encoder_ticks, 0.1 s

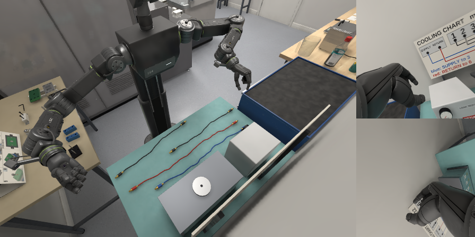R joints -2 71 25 93 -71 37 -45, 559 -508 518, 80 35 49, 52 0 -86, 15, tips 12 20 105, 12 59 106, 5 37 63, -8 34 55, -17 33 50. L joints 73 76 -79 140 18 -66 99, 501 232 371, 52 -19 -83, -85 -26 -47, 15, tips 12 -20 105, 12 -59 106, 5 -37 63, -8 -34 56, -18 -33 50. Torso joints 899. Base. Camera 824 -344 921, -53 32 -79, 58 81 -6
2028,2859,2331,3107,1238,2466,1533,15,12,20,105,12,59,106,5,37,63,-8,34,55,-17,33,50,2876,2914,1154,3641,2253,1302,3169,15,12,-20,105,12,-59,106,5,-37,63,-8,-34,56,-18,-33,50,899,0,0,2048

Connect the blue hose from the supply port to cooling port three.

2009,2782,2347,3103,1288,2436,1546,15,12,20,105,12,59,106,4,37,62,-9,34,56,-17,33,50,2833,2866,1077,3615,2121,1251,3152,15,12,-20,105,12,-59,106,4,-37,62,-8,-34,56,-18,-33,50,900,0,0,2048
